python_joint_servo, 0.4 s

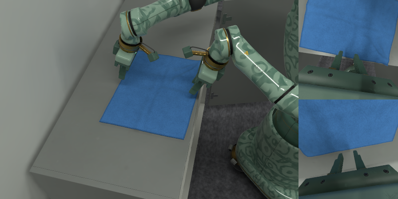R joints 80 34 -54 65 91 -121 -71, 657 -348 916, 18 -20 -96, 73 68 0, 32. L joints 76 -11 -70 78 83 -106 64, 492 -173 906, 25 -28 -93, -74 -67 1, 35. Torso joints 265. Camera 914 337 1613, -29 -58 -76, -86 50 -6
right.servo_j([1.401, 0.586, -0.950, 1.140, 1.586, -2.116, -1.232])
right.gripper.move(0.032)
left.servo_j([1.335, -0.187, -1.220, 1.361, 1.444, -1.858, 1.125])
left.gripper.move(0.035)
torso.move(0.265)

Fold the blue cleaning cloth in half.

right.servo_j([1.342, 0.577, -0.952, 1.093, 1.487, -1.990, -1.319])
left.servo_j([1.287, -0.193, -1.246, 1.323, 1.371, -1.785, 1.072])
